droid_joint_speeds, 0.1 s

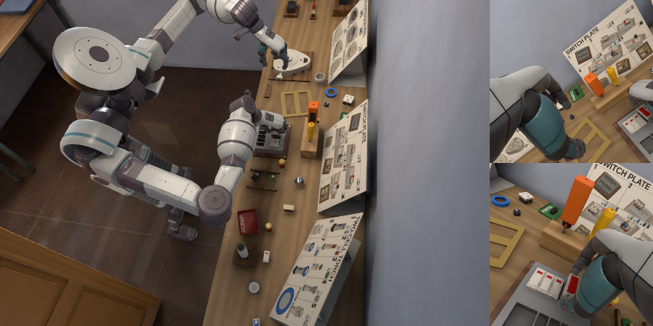R joints 109 17 -92 111 42 -84 99, 653 183 101, 0 15 -99, 100 0 0, 22, tips 21 29 153, 22 88 154, 8 56 78. L joints 122 77 -73 122 80 -77 38, 636 349 346, 0 0 -100, -99 14 0, 41, tips 21 -16 153, 21 -100 154, 9 -54 93. Torso joints 430. Base. Camera 845 -699 1335, -21 48 -85, 97 19 -13

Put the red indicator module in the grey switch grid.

[-0.05, 0.00, -0.02, -0.04, -0.06, -0.02, 0.06, 0.94, 0.000, 0.000, 0.000, 0.000, 0.000, 0.000, 0.000, 0.000, 0.000, 0.00, 0.00, 0.00, 0.00, 0.00, 0.00, 0.00, 0.65, 0.000, 0.000, 0.000, 0.000, 0.000, 0.000, 0.000, 0.000, 0.000, 0.000, 0.000, 0.000, 0.00]
